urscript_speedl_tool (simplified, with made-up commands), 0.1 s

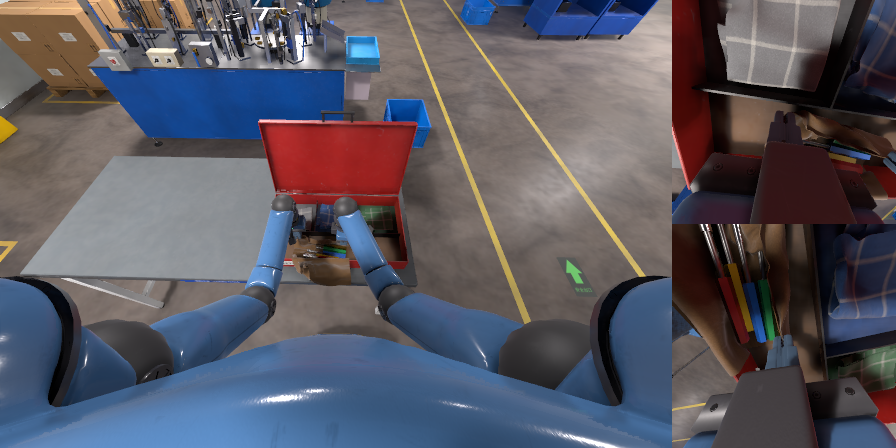R 31 801 417, 0 100 0, 10 0 100, 2. L -158 814 456, 6 100 7, 100 -5 -3, 4. Base. Head 0 58. Camera 1671, 0 85 53, 100 0 0

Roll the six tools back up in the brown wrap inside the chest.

right: speedl(in_tool([-0.011, -0.008, -0.004, 0.00, 0.00, 0.00]), a=5)
right: rq_move(255)
left: speedl(in_tool([0.000, 0.000, 0.000, 0.00, 0.00, 0.00]), a=5)
left: rq_move(251)
set_base([0.000, 0.000, 0.00])
set_head([0.00, 0.00])
